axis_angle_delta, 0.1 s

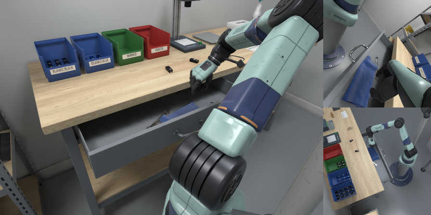R 63 -502 139, 13 -13 -98, 70 71 0, 22, tips 15 21 124, 15 73 125, 7 43 74, -10 40 66, -21 39 59. Camera 52 280 596, 18 -80 -58, -97 -22 0

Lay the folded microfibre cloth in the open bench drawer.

position: 1.2 -1.6 -5.8; rotation: -0.79 -0.62 -0.05 0.5; gripper: 2.3; thumb: 0.0 -0.2 0.0; index: 0.0 0.1 0.0; middle: 0.0 0.0 0.0; ring: 0.0 0.0 0.1; little: 0.1 0.0 0.0
